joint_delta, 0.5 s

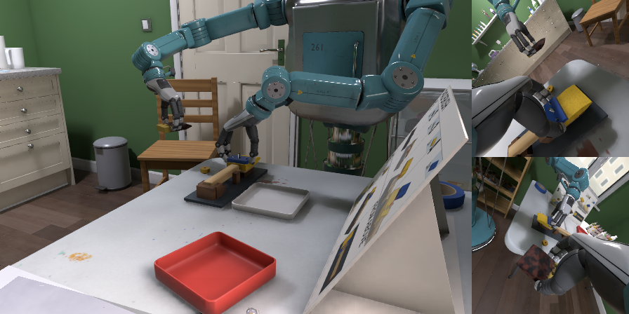R joints 72 58 -78 78 115 -62 -74, 504 -313 852, 0 0 -100, 17 98 0, 51, tips 15 12 124, 21 78 125, 4 78 125. L joints 51 8 -55 76 55 -64 -28, 493 -49 799, 0 0 -100, -26 97 0, 51, tips 15 -14 124, 21 -80 125, 4 -80 125. Torso joints 291. Base. Camera 1188 586 1098, -70 -65 -30, -68 73 -2

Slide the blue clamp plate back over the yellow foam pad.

R500500500500500500500485t501520497i501489499m500492498 L500500500499500500499510t500507500i500494500m500494500
